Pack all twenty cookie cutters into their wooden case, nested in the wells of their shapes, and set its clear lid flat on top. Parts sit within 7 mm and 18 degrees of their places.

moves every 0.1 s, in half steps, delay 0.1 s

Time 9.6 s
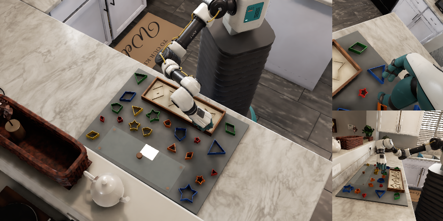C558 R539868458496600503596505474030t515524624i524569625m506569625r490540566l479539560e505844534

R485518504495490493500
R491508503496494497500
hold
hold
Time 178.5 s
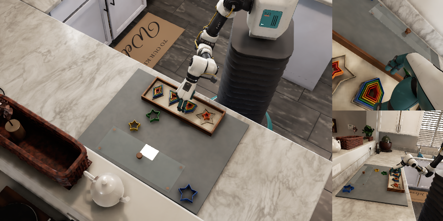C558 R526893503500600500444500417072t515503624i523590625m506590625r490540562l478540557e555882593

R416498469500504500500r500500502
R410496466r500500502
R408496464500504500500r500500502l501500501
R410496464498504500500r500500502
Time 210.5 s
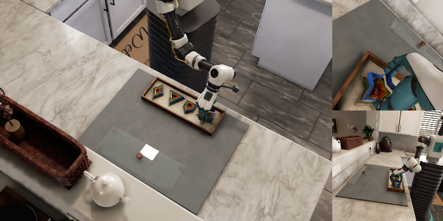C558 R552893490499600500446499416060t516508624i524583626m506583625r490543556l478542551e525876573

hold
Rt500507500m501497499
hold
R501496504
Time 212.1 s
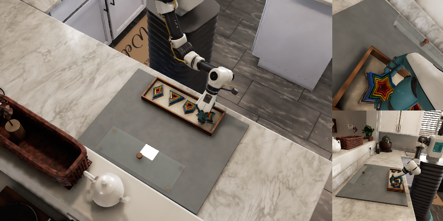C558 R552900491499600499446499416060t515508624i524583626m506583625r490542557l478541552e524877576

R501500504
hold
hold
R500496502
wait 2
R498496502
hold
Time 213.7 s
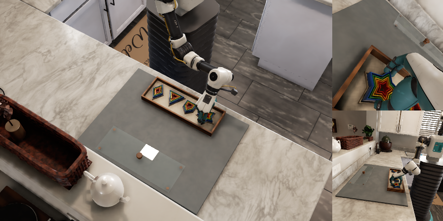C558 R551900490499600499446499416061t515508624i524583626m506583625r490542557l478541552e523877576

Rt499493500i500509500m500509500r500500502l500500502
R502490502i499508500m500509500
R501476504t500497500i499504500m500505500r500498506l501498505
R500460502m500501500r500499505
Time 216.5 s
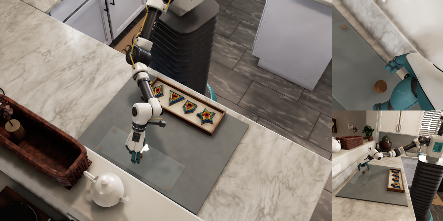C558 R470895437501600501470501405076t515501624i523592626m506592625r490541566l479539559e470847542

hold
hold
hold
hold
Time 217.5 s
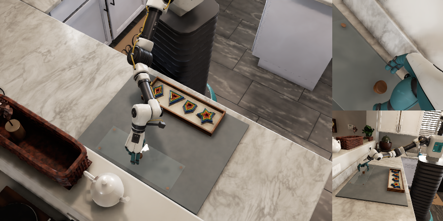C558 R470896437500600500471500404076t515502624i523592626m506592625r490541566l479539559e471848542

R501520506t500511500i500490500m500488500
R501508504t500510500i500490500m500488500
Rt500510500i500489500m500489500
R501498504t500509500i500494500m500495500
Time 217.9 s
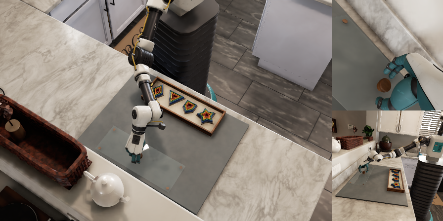C558 R470900437500600501471501404050t515514625i523580626m506578625r490541566l479539559e472849542

Rt500503500i500494500m500497500
Rt500503500
Rt500502499i500495499m500497499r500500499
Rt500505500i500493500m500495500r500499500
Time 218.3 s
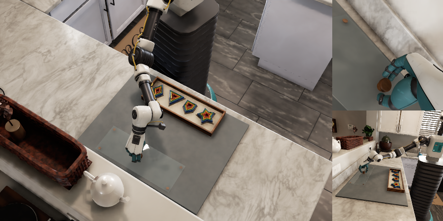C558 R470900437500600500471501404033t515522625i523570626m506571625r490541566l479539559e472849542

R499498504i500494500
Rt500503500i500495500m500496500
R501496506t500504500i500500499m500495500
Rt500502499i500496499m500499499
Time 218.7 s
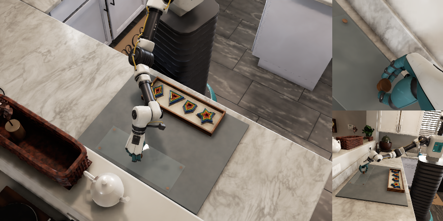C558 R470900437500600500471500404025t515526624i524566626m506566625r490540566l479539559e472849542

Rt501514496i499491497m500494497r500501498l500500499
Rt502524492i498485496m500489495r500500497l501500497
Rr500500497
R502482502r500500497
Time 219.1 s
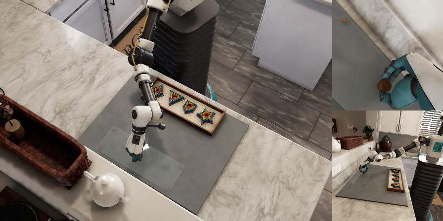C558 R470900437500600501471501404022t515528624i524564625m506565625r490540565l479539558e472849542

R499458504r500500497l501500498
R500440502t502524492r500500497l500500498
R499440504t503527490i498485495m499488495r500500497l500500498
R506452511t504530488i497484494m499486494r500500497l500500498
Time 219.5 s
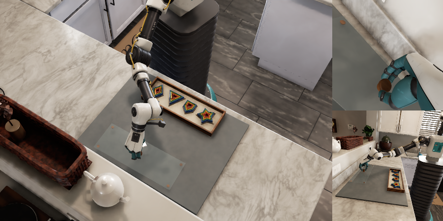C558 R470894437500600500471500404021t515528624i524564625m506565625r490540561l479539555e469847542

R511464520t504532487i497483494l500501498
R523476534t504531487r500501498l500501498
R537486552
R548492568
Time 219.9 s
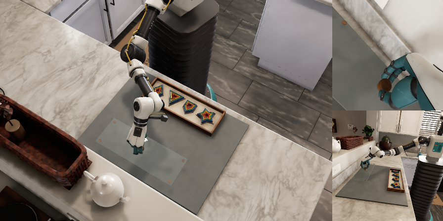C558 R472888440500600500471500404020t515529624i524564626m505565625r491540558l479540553e463845544

R558494582500500500500r499501499l500501499
R564492586
R567494591
R567496591i497482493r500501499
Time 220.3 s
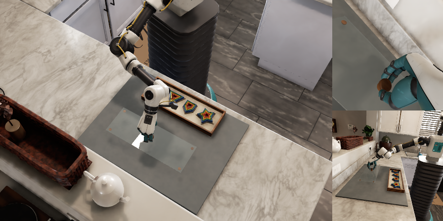C558 R483887455500600499471499404020t515529624i524564626m505565625r490541557l478541551e450841551

R567496589
R566496587
R566496587
R566496587
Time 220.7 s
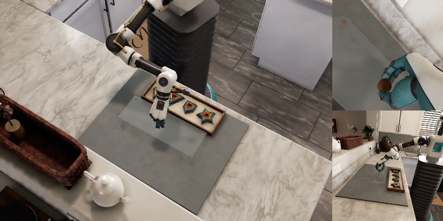C558 R498888476500600500471499404020t515529624i524564625m505565625r490542556l478541551e445838554

R568496585
R568496587
R568496585500502500500
R567496581
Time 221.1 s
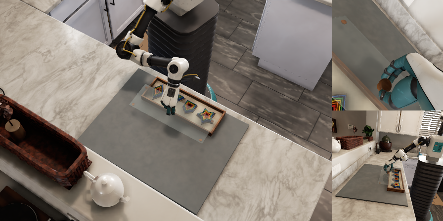C558 R511887494500600500470500404020t515529624i524564625m505565625r490542556l478541551e455860564

R561498576
R548496560
R534496544
R521498523
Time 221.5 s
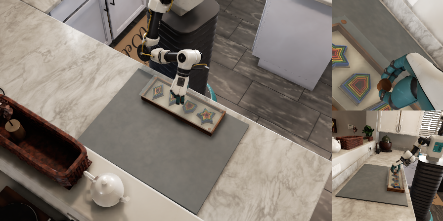C558 R521887507500600499470500405020t515529624i524564625m505565625r490542556l478541551e479880580

R508506511
R504510503
R502508502
R502504502
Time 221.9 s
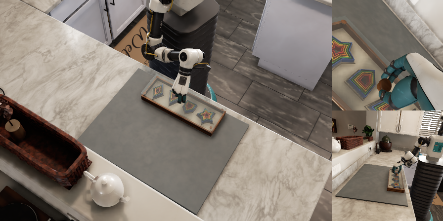C558 R523889510500600500470500405020t515529624i524564625m505565625r490542556l478541551e485882584

hold
hold
hold
hold
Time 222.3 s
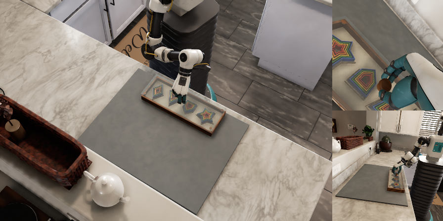C558 R523890510500600500470500405020t515529624i524564625m505565625r490542556l478541551e485882585

hold
R502496500
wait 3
R504496501
R504498501
R502500500498502498500
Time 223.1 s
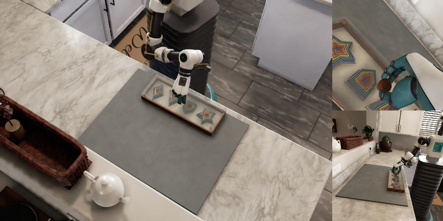C558 R524890509500600500470500405020t515529624i524564625m505565625r490542556l478541551e485882585

R502500500
R502498500
hold
hold
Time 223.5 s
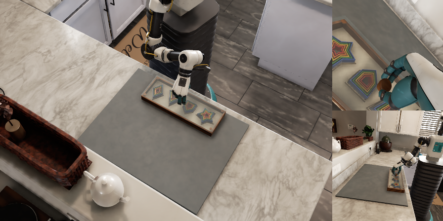C558 R524891509501600499469500405020t515529624i524564625m505565625r490542556l478541551e484882585

R502502502
R502506502
R502508502
R502506502
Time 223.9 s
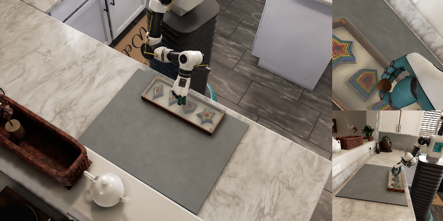C558 R524892509501600499469500405020t515529624i524564625m505565625r490542556l478541551e484883586

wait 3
Rt502516495i498490497m500493497
Rt501500500i500499500m500499500
Rt500498500i500502500m500502500
Rt500496500i500504500m500504500
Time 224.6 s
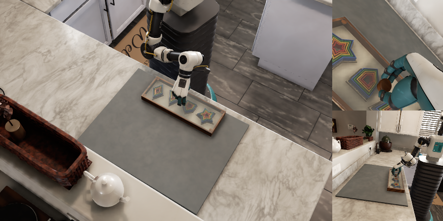C558 R524893509501600499469499405022t515528624i524564626m505565625r490542556l478541551e484883586

Rt500491500i500511500m500511500r500499502l500499501
R502492502t500486500i500514499m500514500l500499504
R502478502t500490500i500510499m501509500r500499506l500499503
R500462500t500495500i500504500r500499504l501499506
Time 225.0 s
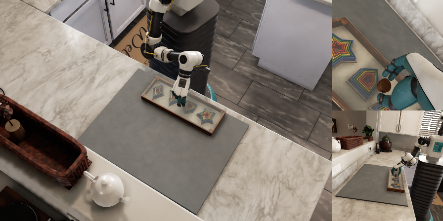C558 R524893509501600499469499405035t515522624i524572626m505572625r490541557l478541552e484883586

R493454491
R483450481t500501500r500500502l501499504
R472442471t500501500r500500502l500500502
R466434469r500500502
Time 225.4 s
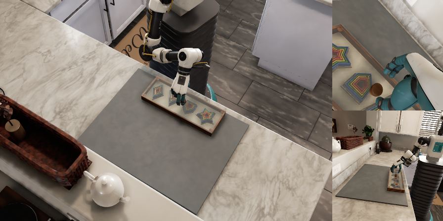C558 R522885507501600499469499405050t515514624i524579626m506579625r490540562l479539558e480880579

R470438471r500500502l500500501
R475448478r500500502
R481456481498500500500r500500502
R488466486e390334437
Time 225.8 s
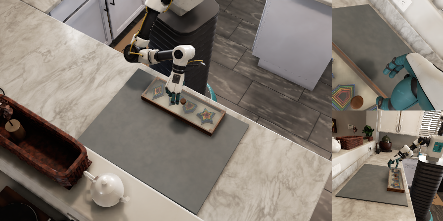C558 R515873501501600499469499405049t515515624i524579626m506579625r490540565l479539560e461863562

R497478493502500500500e421348450
Re466412473
R508494499
Re498496500
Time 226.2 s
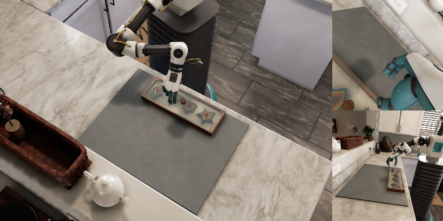C558 R512869499501600499469499405049t515515624i524579626m506579625r490540566l479539560e445836553

Re498490498
hold
hold
hold
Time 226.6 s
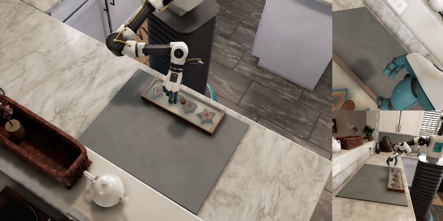C558 R512868499501600499469500405049t515515624i524579626m506579625r490540566l479539560e445835552

hold
hold
hold
hold
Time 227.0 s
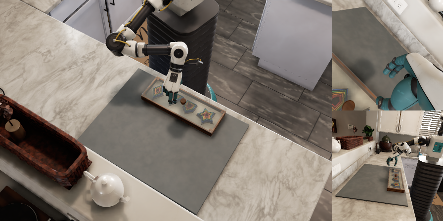C558 R512868499501600499469500405049t515515624i524579626m506579625r490540566l479539560e445835552

hold
hold
hold
hold
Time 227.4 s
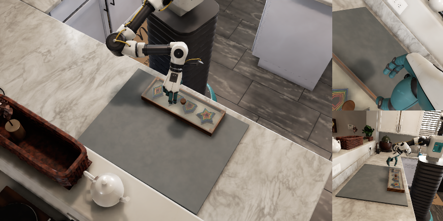C558 R512868499501600499469500405049t515515624i524579626m506579625r490540566l479539560e445835552

done
